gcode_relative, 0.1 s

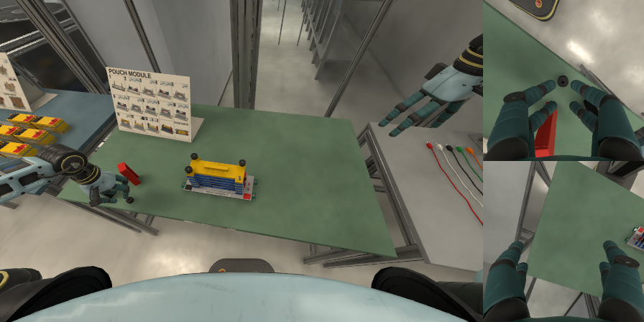R 449 -440 340, 0 0 -100, -25 97 0, 112, tips 19 -66 131, 19 66 131, -19 66 131, -19 -66 131. L 364 443 82, 3 2 -100, -45 89 0, 20, tips 19 18 131, 19 -19 131, -19 -18 131, -19 17 131. Base. Head 0 54. Camera 125 0 622, 58 0 -81, 0 -100 0

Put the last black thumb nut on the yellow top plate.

T2 G91 G1 X1.0 Y0.3 Z-6.3 A0.1 B0.2 C-0.4 S21.8
